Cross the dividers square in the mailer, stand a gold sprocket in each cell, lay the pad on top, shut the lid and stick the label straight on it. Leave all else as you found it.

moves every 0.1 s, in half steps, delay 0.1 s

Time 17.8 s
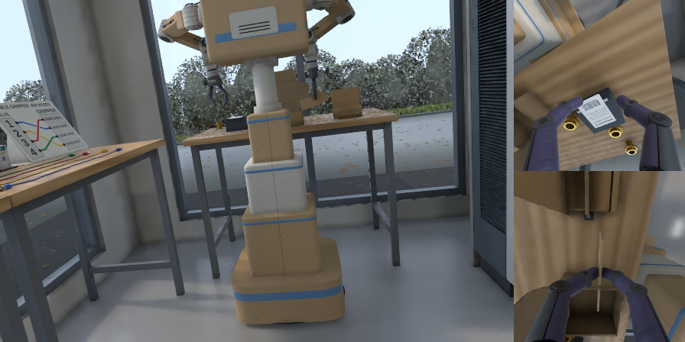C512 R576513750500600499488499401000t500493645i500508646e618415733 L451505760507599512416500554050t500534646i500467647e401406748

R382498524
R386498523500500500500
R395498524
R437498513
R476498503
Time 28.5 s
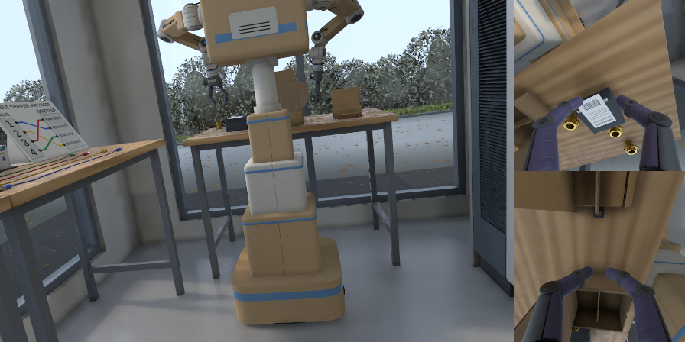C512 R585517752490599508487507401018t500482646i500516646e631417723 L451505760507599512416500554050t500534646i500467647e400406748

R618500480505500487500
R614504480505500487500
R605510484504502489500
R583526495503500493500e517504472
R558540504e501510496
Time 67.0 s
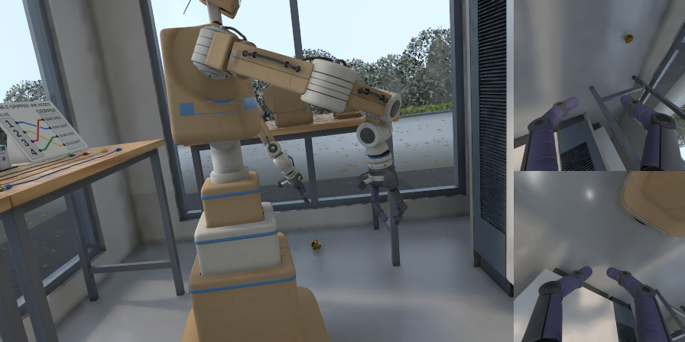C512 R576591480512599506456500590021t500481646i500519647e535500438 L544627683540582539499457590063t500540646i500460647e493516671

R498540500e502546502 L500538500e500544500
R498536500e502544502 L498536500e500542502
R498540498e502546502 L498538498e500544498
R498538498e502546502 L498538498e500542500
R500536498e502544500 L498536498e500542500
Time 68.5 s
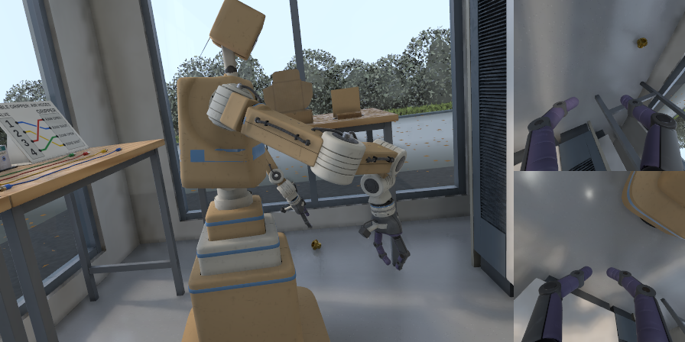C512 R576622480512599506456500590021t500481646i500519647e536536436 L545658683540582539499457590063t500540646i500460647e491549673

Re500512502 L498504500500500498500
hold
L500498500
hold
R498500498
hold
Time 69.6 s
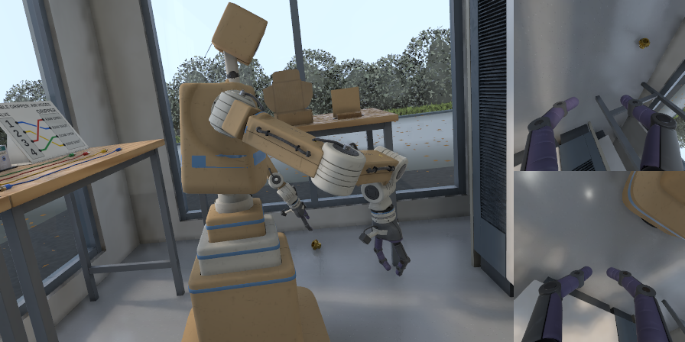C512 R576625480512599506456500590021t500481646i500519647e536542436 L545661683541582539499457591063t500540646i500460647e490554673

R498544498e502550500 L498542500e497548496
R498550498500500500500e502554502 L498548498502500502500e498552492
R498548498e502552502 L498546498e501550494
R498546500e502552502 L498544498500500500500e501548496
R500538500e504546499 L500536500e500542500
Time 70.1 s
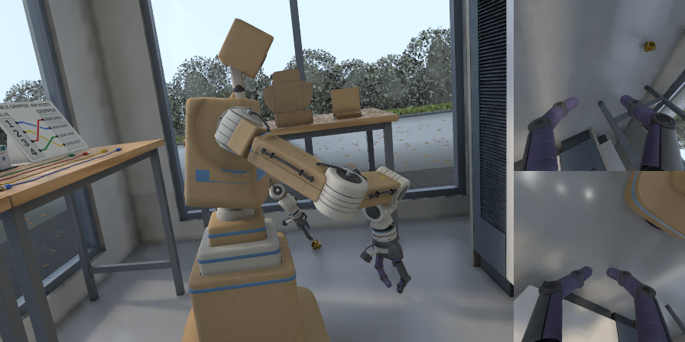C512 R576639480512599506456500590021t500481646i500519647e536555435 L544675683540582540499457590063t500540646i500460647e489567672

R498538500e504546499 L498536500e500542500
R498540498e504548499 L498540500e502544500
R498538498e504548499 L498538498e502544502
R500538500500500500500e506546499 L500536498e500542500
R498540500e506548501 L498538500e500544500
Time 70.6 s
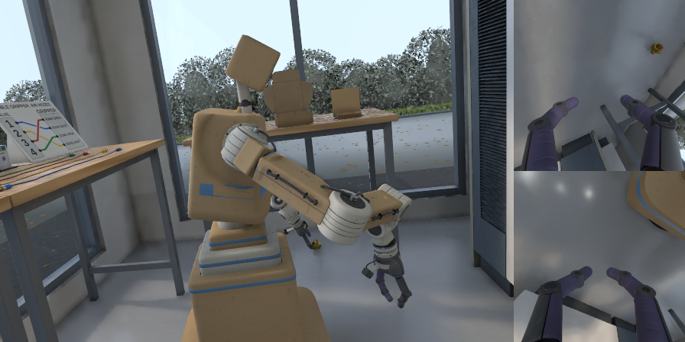C512 R576650480512599506456500590021t500481646i500519647e536568435 L544686683540582540499457590063t500540646i500460647e489578672

R498540500e504548499 L498542500e502544500
R498538498e504546499 L498538500e502542502
R500540498e504548499 L498540498e502544500
R500538500e506546499 L498536500e500540502
R498540498e506548499 L500538498500500500500e502544500
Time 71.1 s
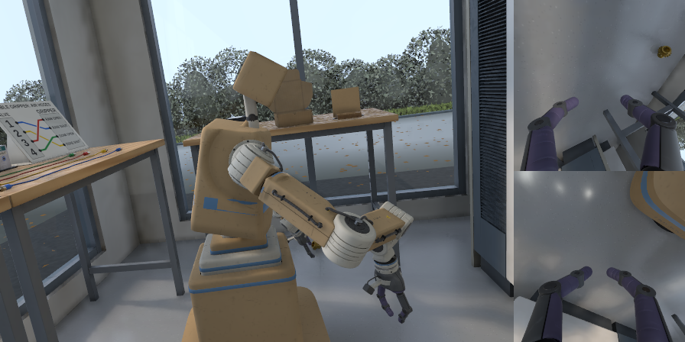C512 R576662480512599506456500590021t500481646i500519647e537581434 L544698683540582540499457590063t500540646i500460647e489589673

R500538498e504548499 L500538500e502542500
R498540500e504548499 L500538500e502544500
R498540500e506548499 L500538500e502542500
R500538500e506546499 L500536500e502542500
R500538500e506548499 L500538500e502544500
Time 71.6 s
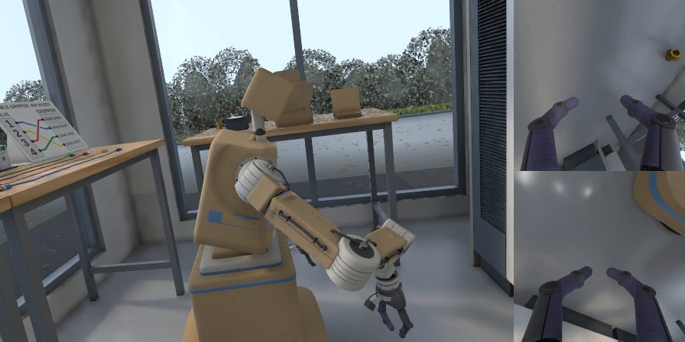C512 R576673480512599506456500590021t500481646i500519647e538594433 L544709683540583540499457590063t500540646i500460647e489600673

R500538500e506548499 L500538500e502544500
R500536500e506546499 L502536500e502542500
R500536500e508542498 L502536500e500542500
R500532500e509540496 L502532500e500540502
R500526500e511536496 L502526500e499534506
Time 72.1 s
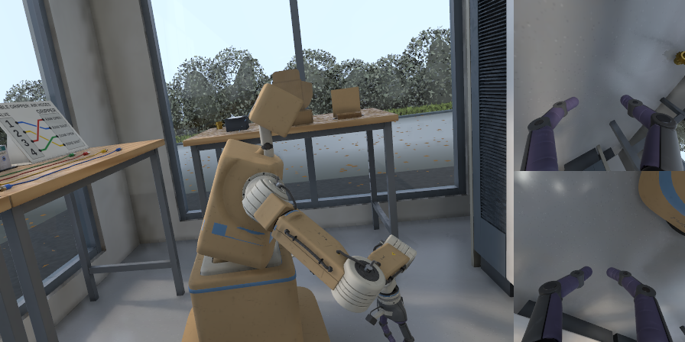C512 R576684480512599506456500590021t500481646i500519647e540606432 L544720683540583540499457590063t500540646i500460647e489612673

R502516500e509524496 L502514500500500498500e499524504
Re506512499 L502504500e496514501
R502498500500500498500
hold
hold
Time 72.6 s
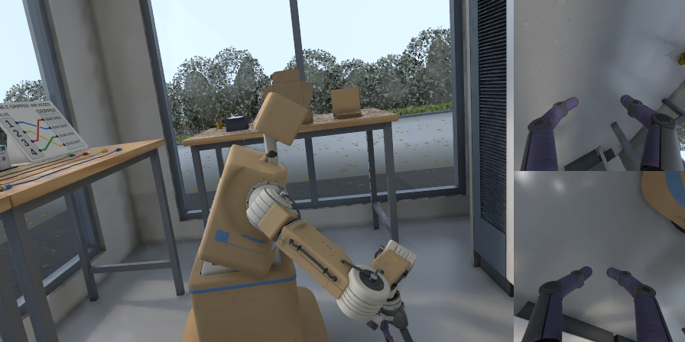C512 R577686480513599506456500590021t500481646i500519647e542611431 L545723683541582539499457590063t500540646i500460647e489617674

hold
L500498500
B501503499
B504510500
R498498500 B508520501
B513530501
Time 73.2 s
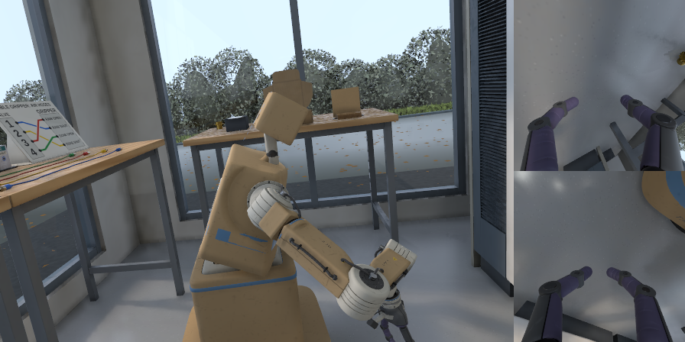C512 R577687483513599506456500590021t500481646i500519647e542611433 L546723686541582540499457590063t500540646i500460647e489617676

B517539501
B519546501
B522554502
B524558502
B526560502
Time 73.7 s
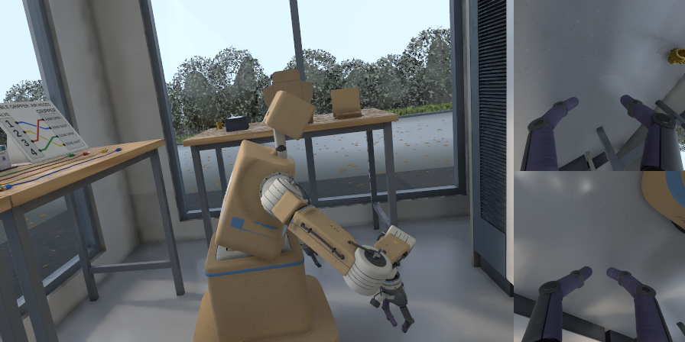C512 R587687508513599506456500590021t500481646i500519647e552611456 L555723711541582540498457590063t500540646i500460647e498617698

B526561502
B525561502
B525559502
B524555502
B520547502
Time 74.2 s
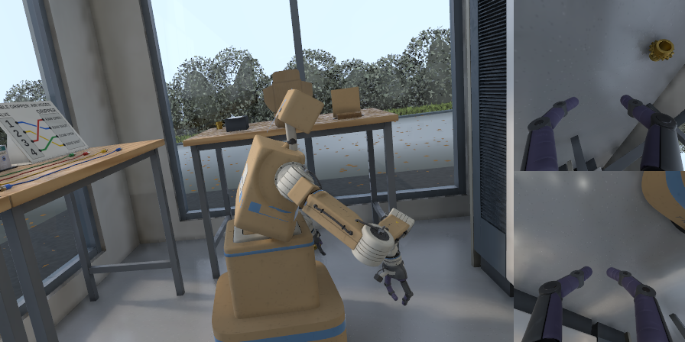C512 R601687541512599506455501589021t500481646i500519647e566611490 L567723744540583540498458591063t500540646i500460647e510617731

B517540501
B513532501
B509523501
B505513501
hold
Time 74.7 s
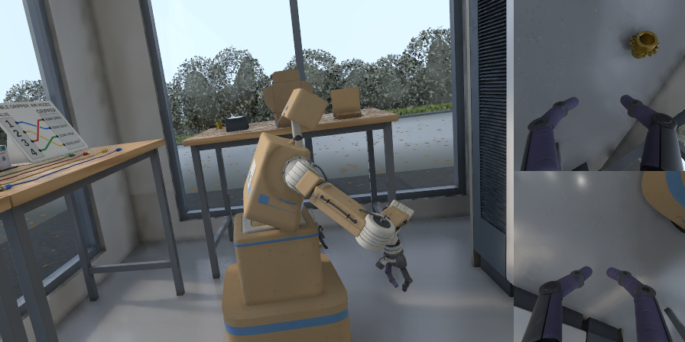C512 R608687560512599506455501589021t500481646i500519647e574611510 L573723762540582540497458590063t500540646i500460647e517617752

hold
hold
hold
hold
hold
B500505500
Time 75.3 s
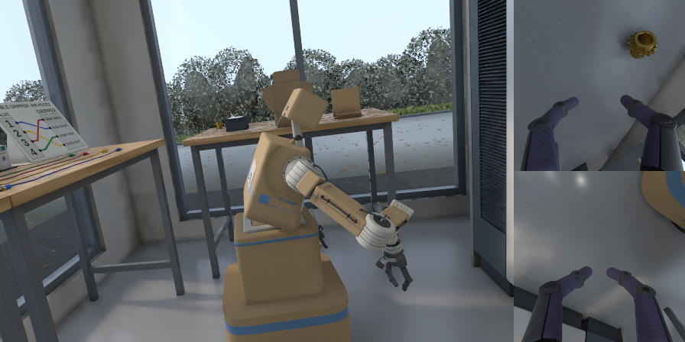C512 R608687560512599506455500589021t500481646i500519647e574611511 L573723763540582540497457590063t500540646i500460647e517617753

B501517500
B501531500
B501540500
B501539500
B501528500
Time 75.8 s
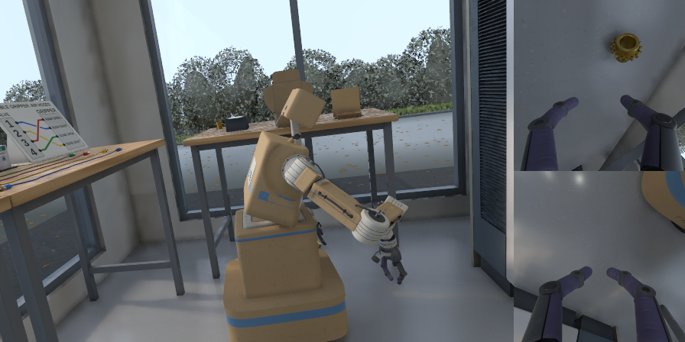C512 R608687574512599506455500589021t500481646i500519647e574611523 L573723777540582540497457590063t500540646i500460647e517617765

hold
hold
hold
hold
hold
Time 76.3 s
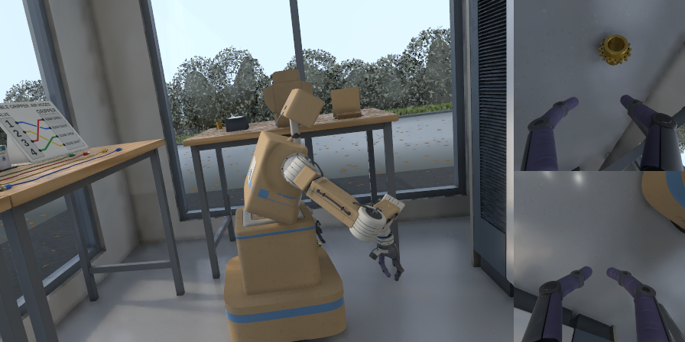C512 R608687579512599506455500589021t500481646i500519647e574611530 L573723782540582540497457590063t500540646i500460647e517617772

hold
L471498510499500496500
L445498522498500492500
L434498526498500490500
L434498526498500490500
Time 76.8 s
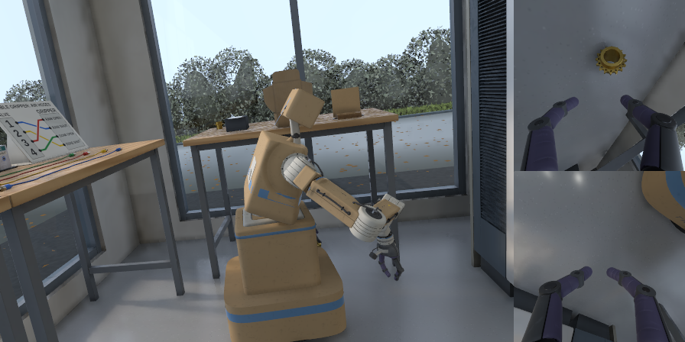C512 R608687579512599506455500589021t500481646i500519647e574611530 L566723785543581539496458591063t500540646i500460647e514615772

L434500528498500490500
L441504529498500492500
L465518528499500494500
L491532526499500496500
L511536522
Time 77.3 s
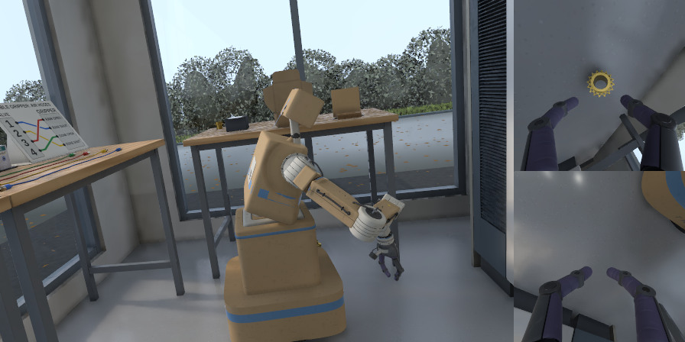C512 R608687579512599506455500589021t500481646i500519647e574611530 L553726792549579537493461592063t500540646i500460647e508615771

L518530517
L514518509
L507506503
hold
L500498500
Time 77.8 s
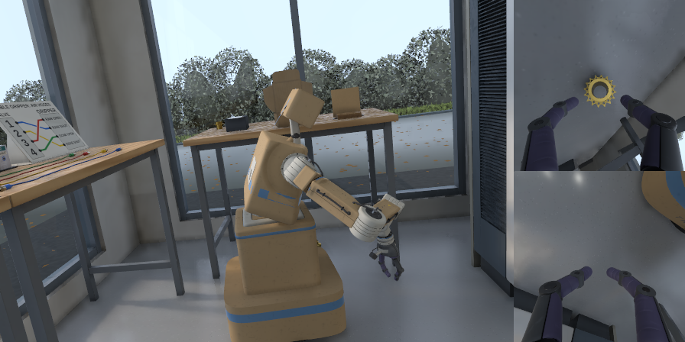C512 R608687579512599506455500589021t500481646i500519647e574611530 L555732795549579537493461592063t500540646i500460647e510622766

hold
hold
L500496500
hold
hold
L500496502
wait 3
L507508505
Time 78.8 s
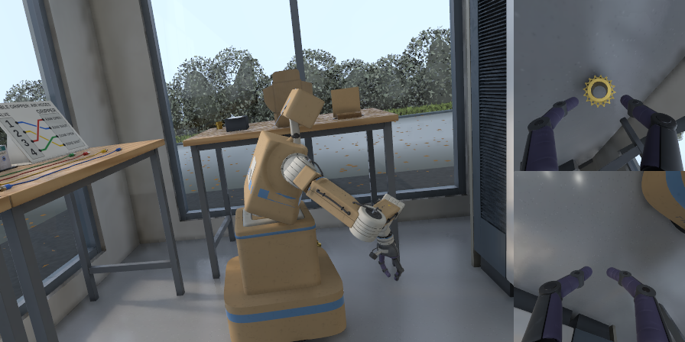C512 R608687579512599506455500589021t500481646i500519647e574611530 L556732796549579538493461592063t500540646i500460647e510622766

L515520511502502500500
L517524513
L515522511
L515520511
L512518510
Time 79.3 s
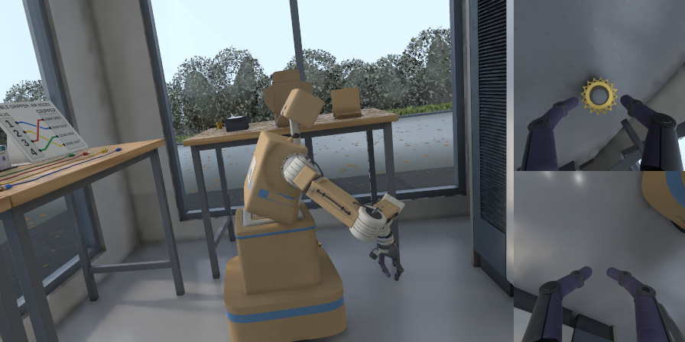C512 R608687579512599506455500589021t500481646i500519647e574611530 L559738798549579538494460592063t500540646i500460647e514629760

L507508507
L502500502
hold
hold
Lt500495500i500505500
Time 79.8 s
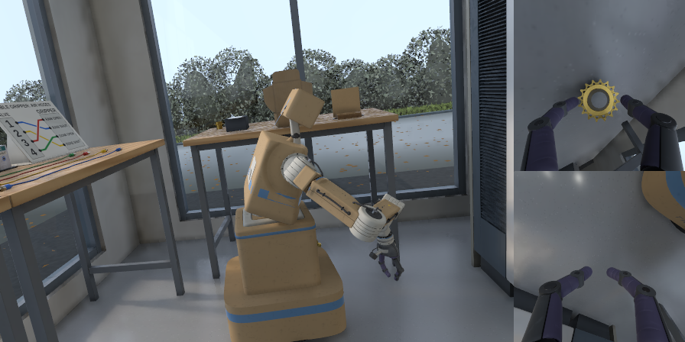C512 R608687579512599506455500589021t500481646i500519647e574611530 L561740800549579538493460592063t500540646i500460647e518632756

hold
Lt500495500i500505500
Lt500495500i500499500
Li500507499
Lt500486497i500522495
Lt500478493i500535489
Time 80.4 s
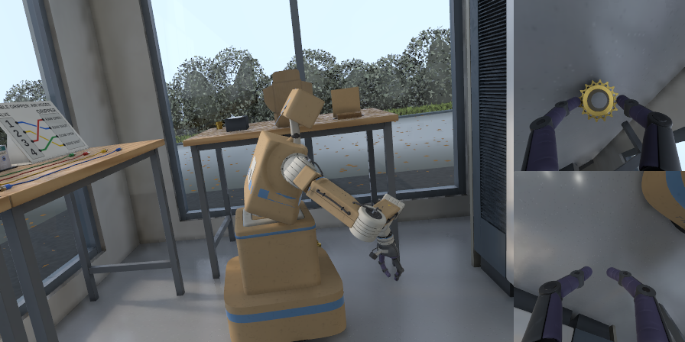C512 R608687579512599506455500589021t500481646i500519647e574611530 L560740800549579538493460591054t500534646i500463647e518632756

Lt500477493i500535488
hold
L500486500
L500474500
L499462496
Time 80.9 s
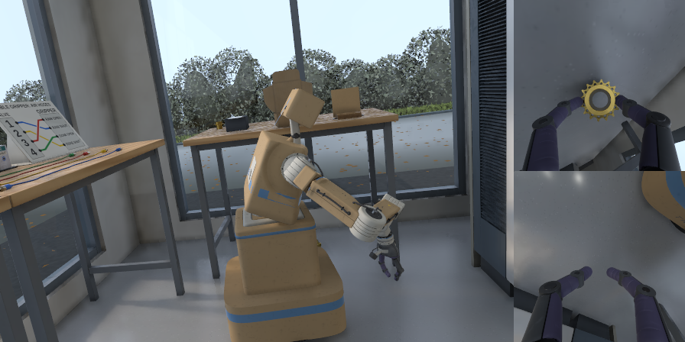C512 R608687579512599506455500589021t500481646i500519647e574611530 L560739800549579538493460591048t500531646i500467646e517631757

L498456488
L497450484
L498450478
L496452470
L495456466
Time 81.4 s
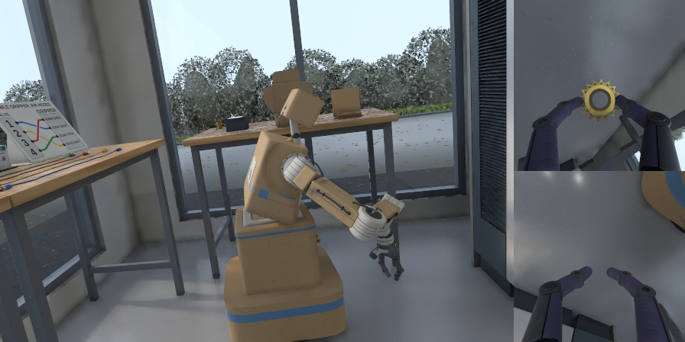C512 R608687579512599506455500589021t500481646i500519647e574611530 L560728795549579538493460591048t500531646i500467647e511619769

L492456463
L493460465
L498474478
L500488492
L500494498
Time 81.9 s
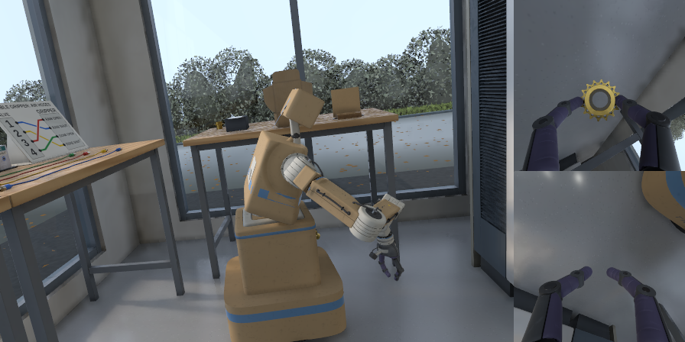C512 R608687579512599506455500589021t500481646i500519647e574611530 L559719787549579538494460591048t500531646i500467647e509611774

hold
hold
L493502487494500520500
L485508475486500542500
L481508469485500548500
L482508471486500550500
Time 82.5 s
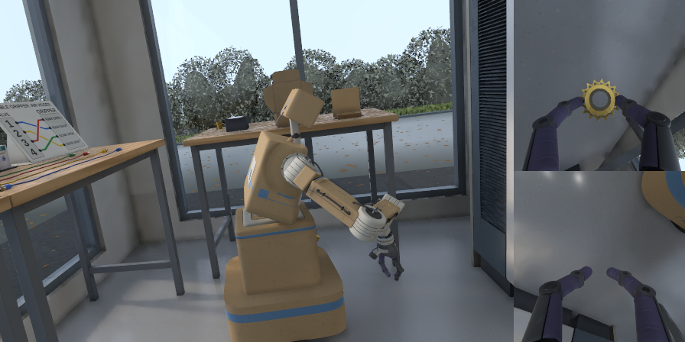C512 R608687579512599506455500589021t500481646i500519647e574611530 L557721785537587534499464593047t500531646i500467647e512608777

L482508471484502550500
L482508473484500550500
L480510473484500552500
L480510473484500552500
L482510471486500550500
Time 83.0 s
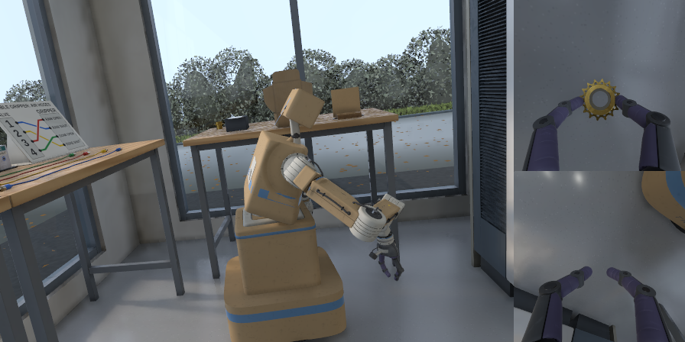C512 R608687579512599506455500589021t500481646i500519647e574611530 L551725777495598521512480597047t500531646i500468647e523611776

L483514469486500550500
L487522474489500543500
L489528478490500533500
L493532487495500517500
L499536494
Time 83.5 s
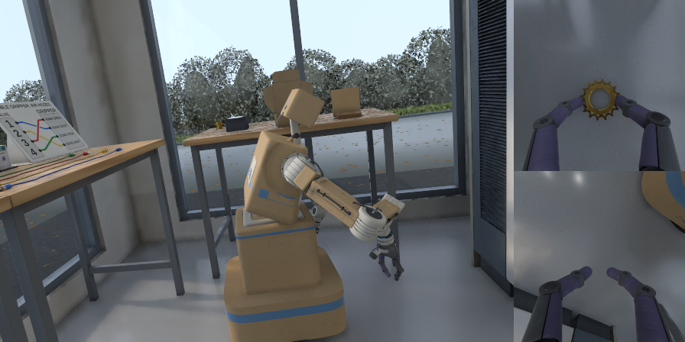C512 R608687579512599506455500589021t500481646i500519647e574611530 L545731770457590509516498599047t500531646i500468647e543626761

L502528498500500502500
L500518500
hold
L500498498
hold
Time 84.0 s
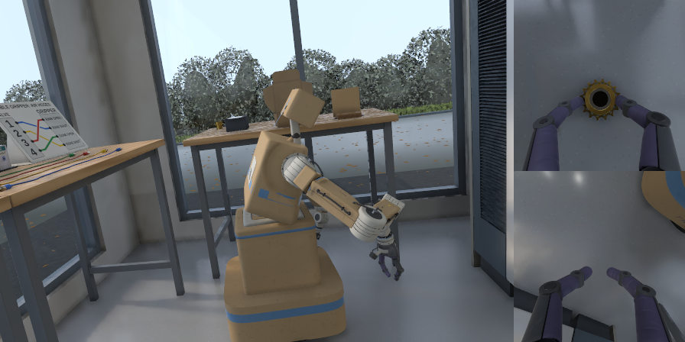C512 R608687579512599506455500589021t500481646i500519647e574611530 L545739769454589508516500599047t500532646i500468647e552630750

hold
L500498500t500479494i500531489
Lt500489497i500518495
Lt500501500i500502499
Lt500505500i500496500
Lt500506500i500495500
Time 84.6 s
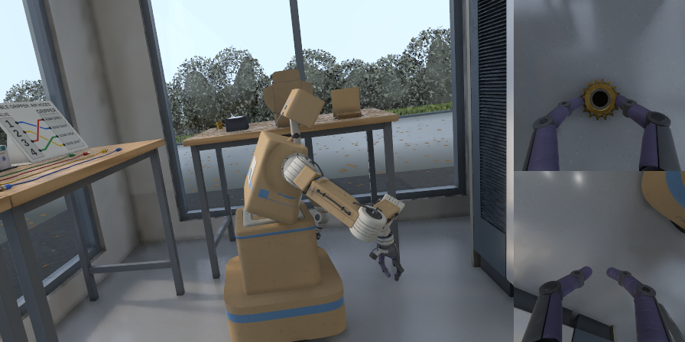C512 R608687579512599506455500589021t500481646i500519647e574611530 L545739769454588508516500599047t500532646i500468646e553630750

Li500494500
Li500497500
Li500499500
L500496500501500494500i500501500
L496496501499500484500t500499500
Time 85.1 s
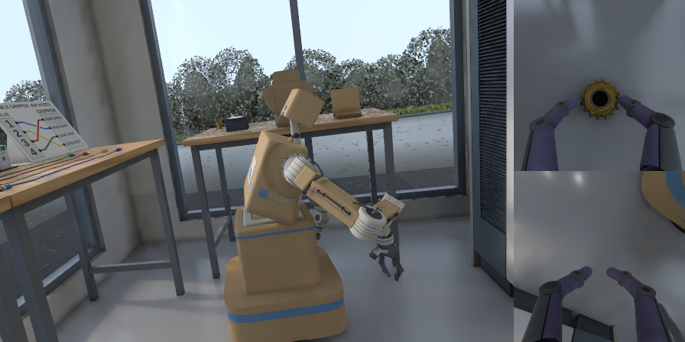C512 R608687579512599506455500589021t500481646i500519647e574611530 L545739769454589508516499599058t500538646i500463646e552630750

L492492500495500476500
L491492498492500473500e427470564
L494492499493500467500
L492492500492500459500
L492492500490500453500
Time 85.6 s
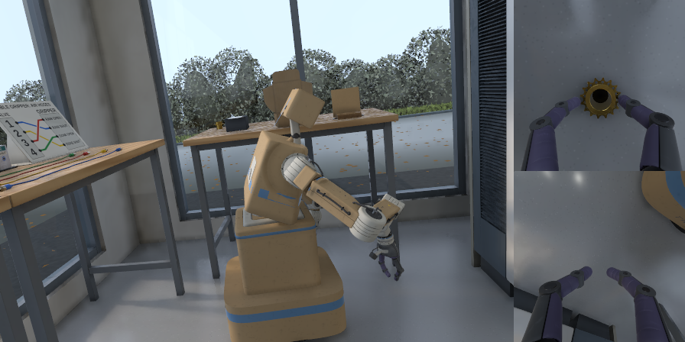C512 R608687579512599506455500589021t500481646i500519647e574611530 L545738769473596506516499599057t500537646i500463646e534624765

L492492500490500453500
L492492502490500453500
L495492503491500455500
L496492503493500467500
hold
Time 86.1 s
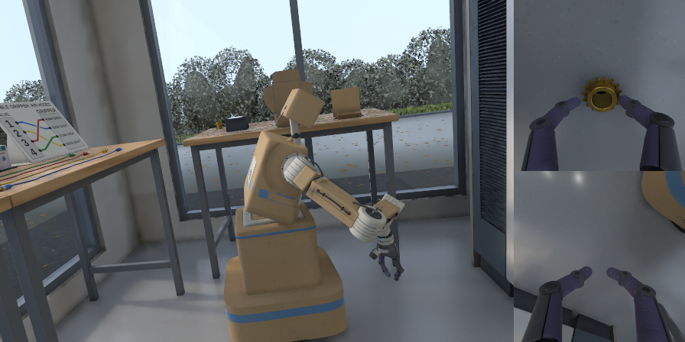C512 R608687579512599506455500589021t500481646i500519647e574611530 L544737769513599498516500599057t500537646i500463646e515615773

L498496502501500494500
L498498500
hold
hold
L498502502
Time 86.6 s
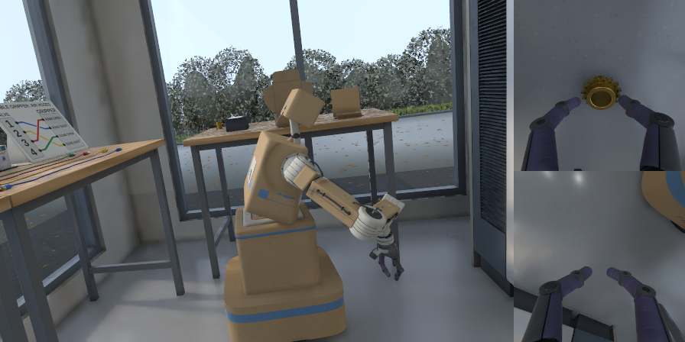C512 R608687579512599506455500589021t500481646i500519647e574611530 L544737769520598497516500599057t500537646i500463646e513614773

L497506505
hold
hold
hold
Lt500495500i500505500
hold
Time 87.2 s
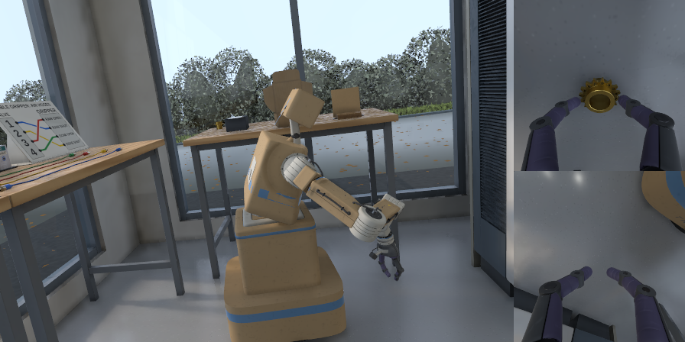C512 R608687579512599506455500589021t500481646i500519647e574611530 L543738770521598497516500599056t500537646i500464646e513615772

Li500505500
Lt500496500i500505500
Lt500496500i500505500
Lt500496500i500505500
Lt500501500i500505500
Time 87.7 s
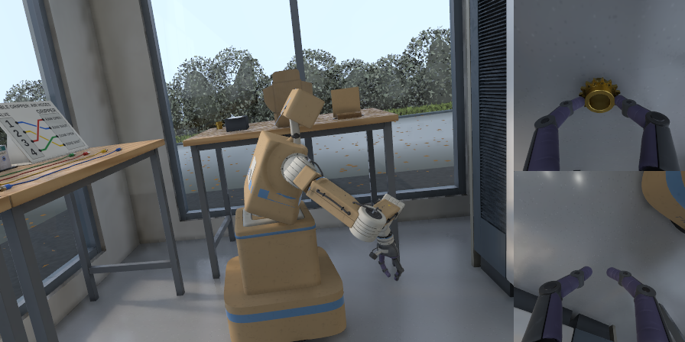C512 R608687579512599506455500589021t500481646i500519647e574611530 L543738770521598497516500599043t500530646i500471647e513615772

Lt500493498i500511497
Lt500484496i500522493
Lt500476493i500531488
Lt500478493
Lt500477492i500532487
L500496500
hold
L500492500
L500488500
L500480502
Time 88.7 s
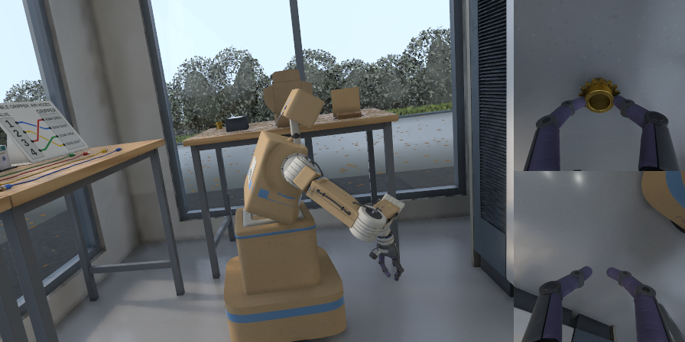C512 R608687579512599506455500589021t500481646i500519647e574611530 L543738770521598497516500599039t500528645i500473646e513615772

L500470502
L500462500
L498456498
L500462500
L500478500
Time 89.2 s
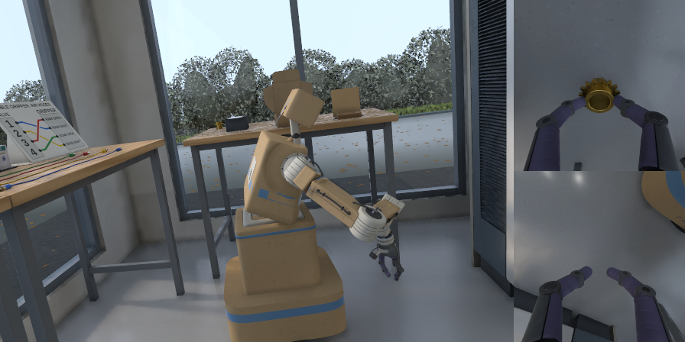C512 R608687579512599506455500589021t500481646i500519647e574611530 L543730770520598497516500599039t500528645i500473646e512608777

L500490500
hold
hold
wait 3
B499495500
B496485500
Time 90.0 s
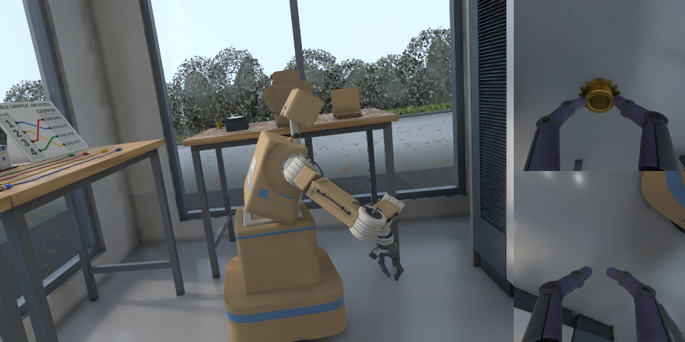C512 R608687579512599506455500589021t500481646i500519647e574611530 L543728770521598497516500599039t500528645i500473646e512606778

B493473500
B490463500
B488454500
B486448499
B485442499
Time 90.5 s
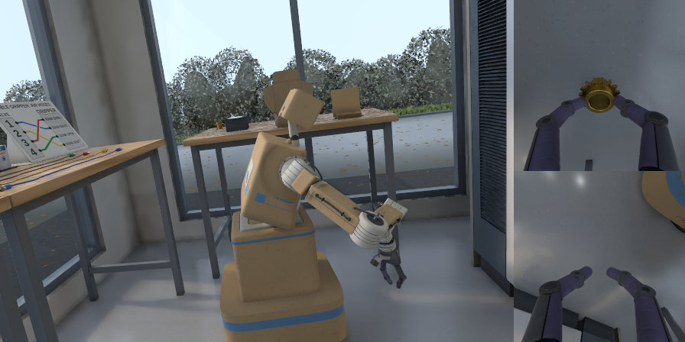C512 R605687565512599506455500589021t500481646i500519647e571611514 L540728757521598497516500599039t500528645i500473646e509605762

B484438499
B483436499
B483435499
B484439500
B485443500
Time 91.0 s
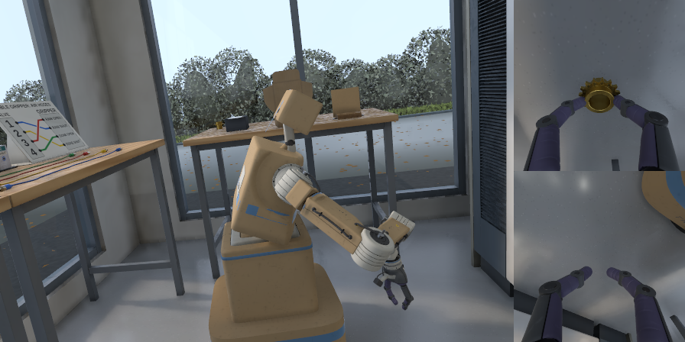C512 R596687529513599506455500589021t500481646i500519647e563611480 L533728720521598497517500599039t500528645i500473646e502606728

B487450499
B489458499
B492468500
B494477500
B497489500
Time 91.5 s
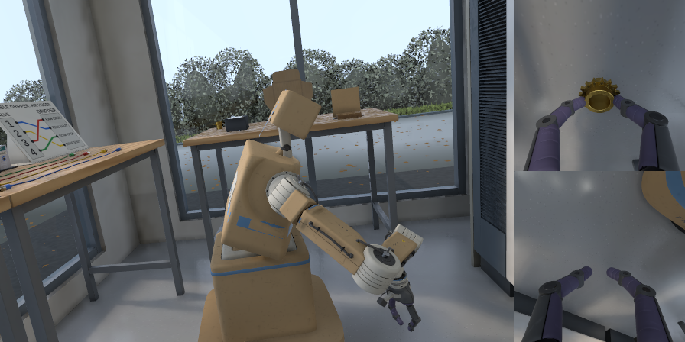C512 R591687503513599506455500589021t500481646i500519647e557611455 L527728695521598497517500599039t500528645i500473646e496606703

hold
hold
hold
hold
hold
R500492500 L500490500
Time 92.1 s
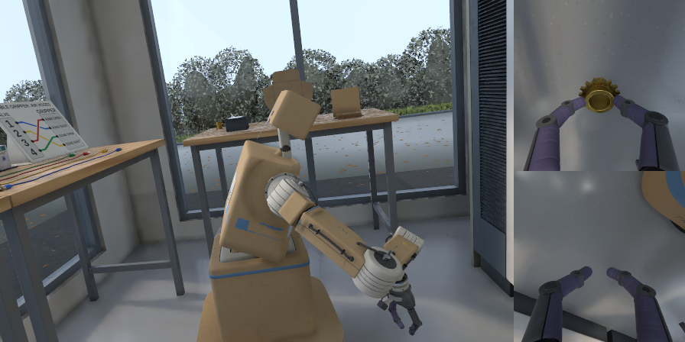C512 R590687501512599506455500589021t500481646i500519647e556611452 L526728692521598497517500599039t500528645i500473646e496606700

R500486500e500488502 L502484500e498490500
R500478500e496480503 L502478500e495484497
R500472500e495474503 L502472500e495478497
R500468498e495470503 L502466500e496472499
R502462498500500498500e495462503 L502458500500500498500e494466499
